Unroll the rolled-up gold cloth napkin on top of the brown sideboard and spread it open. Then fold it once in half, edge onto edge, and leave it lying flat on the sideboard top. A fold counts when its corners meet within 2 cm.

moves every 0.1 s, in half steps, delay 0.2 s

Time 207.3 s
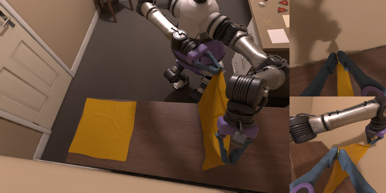C560 R549630343560507420421491440001e479623458 L538631263486573433401496516002e597636341

hold
hold
hold
hold
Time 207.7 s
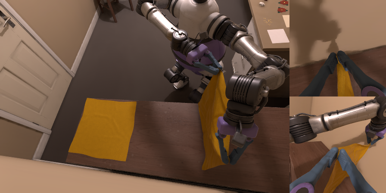C560 R549630343560507420421491440001e479623458 L538631263486573433401496516002e597636341

hold
hold
hold
hold
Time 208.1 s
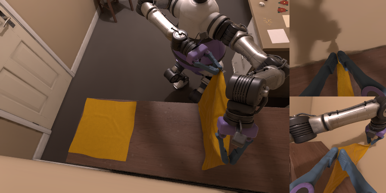C560 R549630343560507420421491440001e479623458 L538631263486573433401496516002e597636341

hold
hold
hold
hold
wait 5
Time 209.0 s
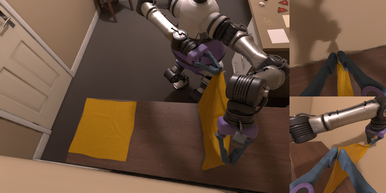C560 R549630343560507420421491440001e479623458 L538631263486573433401496516002e597636341

hold
hold
hold
hold
